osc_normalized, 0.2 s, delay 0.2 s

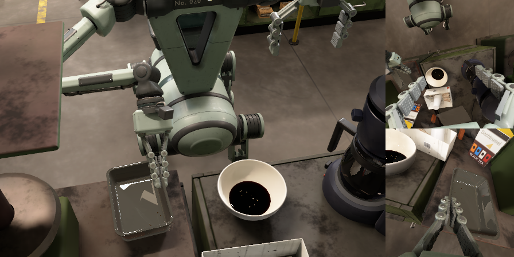R 585 -182 41, 77 -3 -64, 7 -99 13, 2. L 530 130 319, 0 0 -100, 0 100 0, 116. Camera 1119 -208 784, -67 13 -73, 19 98 0

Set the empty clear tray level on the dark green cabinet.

[0.000, 0.000, 0.000, 0.000, 0.000, 0.000, 1.00, 0.000, 0.000, 0.000, 0.000, 0.000, 0.000, -1.00]
